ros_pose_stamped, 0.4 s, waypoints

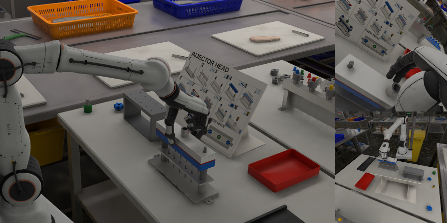R 558 -165 1016, 1 -1 -100, 98 -19 1, 72, tips 22 20 177, 33 113 178, 9 114 178, -14 57 94, -31 55 85. Base. Camera -441 -1088 1811, 63 63 -46, 72 -69 4
pose: {position: {x: 0.5584, y: -0.1654, z: 1.0156}, orientation: {x: 0.771, y: 0.636, z: 0.001, w: 0.005}}
gripper: {position: 0.0722}
thumb: {thumb_x: 0.0216, thumb_y: 0.0198, thumb_z: 0.1768}
index: {index_x: 0.0334, index_y: 0.1130, index_z: 0.1782}
middle: {middle_x: 0.0092, middle_y: 0.1136, middle_z: 0.1775}
ring: {ring_x: -0.0137, ring_y: 0.0574, ring_z: 0.0937}
little: {little_x: -0.0305, little_y: 0.0555, little_z: 0.0846}
base: {forward: 0.0000, left: 0.0000, turn_left: 0.000}

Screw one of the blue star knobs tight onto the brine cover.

pose: {position: {x: 0.5593, y: -0.1658, z: 1.1204}, orientation: {x: 0.769, y: 0.639, z: 0.001, w: 0.005}}
gripper: {position: 0.0729}
thumb: {thumb_x: 0.0217, thumb_y: 0.0199, thumb_z: 0.1768}
index: {index_x: 0.0333, index_y: 0.1138, index_z: 0.1782}
middle: {middle_x: 0.0092, middle_y: 0.1137, middle_z: 0.1775}
ring: {ring_x: -0.0138, ring_y: 0.0575, ring_z: 0.0932}
little: {little_x: -0.0302, little_y: 0.0563, little_z: 0.0838}
